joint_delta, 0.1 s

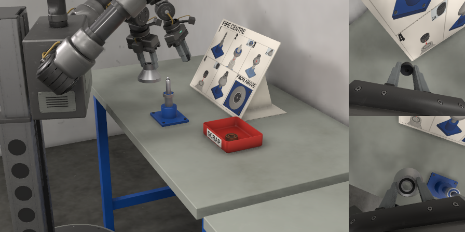R joints 133 -1 -93 123 -57 14 -9, 352 71 162, 20 26 -94, 79 -62 0, 45. L joints 131 41 -116 127 -72 2 143, 507 281 124, 39 2 -92, -46 -86 -21, 28. Torso joints 620. Base. Camera 304 -1870 754, 6 92 -38, 100 -8 -2

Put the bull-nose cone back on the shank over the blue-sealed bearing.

R534572516496491568449490 L500499500503500499503491 T501
